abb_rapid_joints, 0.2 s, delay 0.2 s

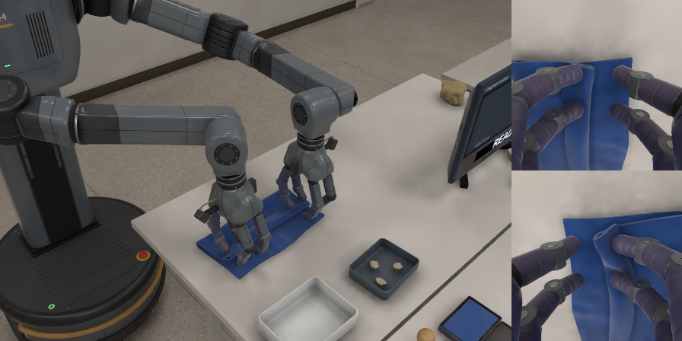R joints 78 -9 -85 44 73 -81 -128, 762 144 777, 10 4 -99, -99 -4 -10, 32, tips 22 -25 176, 22 26 176, -22 25 176, -22 -25 176. L joints 66 41 -57 54 -114 92 9, 749 351 774, -1 0 -100, 100 4 -1, 30, tips 22 25 176, 22 -24 176, -22 -24 175, -22 25 175. Torso joints 530. Camera 1358 -333 1579, -60 52 -61, 65 76 0
T_ROB_R: MoveAbsJ [77.9,-9.1,-84.8,44.4,73.3,-81.3,-128.3], vmax, fine, tool0;
T_ROB_R: g_MoveTo 31.7;
T_ROB_R: Set_thumb [22.0,-25.1,176.0];
T_ROB_R: Set_index [22.1,25.8,176.0];
T_ROB_R: Set_middle [-22.1,24.6,176.0];
T_ROB_R: Set_ring [-22.1,-24.5,176.0];
T_ROB_L: MoveAbsJ [65.7,40.9,-57.3,53.8,-113.8,92.1,9.3], vmax, fine, tool0;
T_ROB_L: g_MoveTo 29.7;
T_ROB_L: Set_thumb [22.1,24.9,175.5];
T_ROB_L: Set_index [22.1,-24.0,175.5];
T_ROB_L: Set_middle [-22.1,-24.1,175.5];
T_ROB_L: Set_ring [-22.1,24.6,175.3];
Set_torso [530.3];

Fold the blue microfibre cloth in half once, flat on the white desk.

T_ROB_R: MoveAbsJ [78.5,-6.5,-88.0,46.7,68.4,-70.1,-126.3], vmax, fine, tool0;
T_ROB_R: g_MoveTo 31.4;
T_ROB_R: Set_thumb [21.8,-24.9,176.0];
T_ROB_R: Set_index [22.1,25.5,176.0];
T_ROB_R: Set_middle [-22.1,24.9,176.1];
T_ROB_R: Set_ring [-22.1,-24.9,176.1];
T_ROB_L: MoveAbsJ [73.5,28.8,-58.3,31.0,-117.5,89.2,0.4], vmax, fine, tool0;
T_ROB_L: g_MoveTo 30.9;
T_ROB_L: Set_thumb [22.1,25.4,176.0];
T_ROB_L: Set_index [22.1,-24.8,175.9];
T_ROB_L: Set_middle [-22.1,-25.0,175.8];
T_ROB_L: Set_ring [-22.1,25.3,175.8];
